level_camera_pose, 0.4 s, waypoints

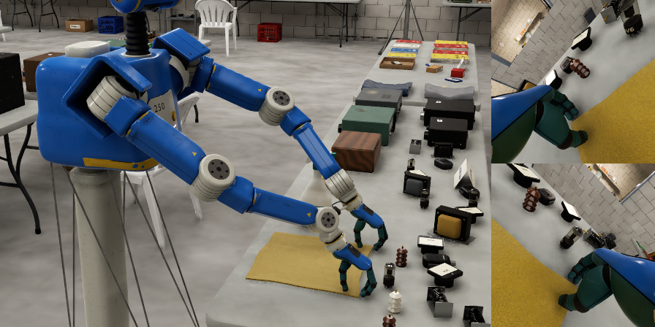R 301 915 1566, -4 100 2, 95 4 -31, 34, tips 15 22 125, 21 71 125, 4 71 125. L 385 914 1833, -1 100 10, -98 -3 21, 34, tips 15 -23 124, 21 -71 125, 4 -71 125. Base. Camera 1670, 0 33 94, 100 0 0
R575729642496600502595504469034t500500500i500500500m500500500 L596729708499600510402497521034t500500500i500500500m500500500 B500500500

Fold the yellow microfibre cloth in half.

R574730642495600502595505469027t500507498i500497500m500500501 L595730708499599510402496521027t500493499i500504499m500501500
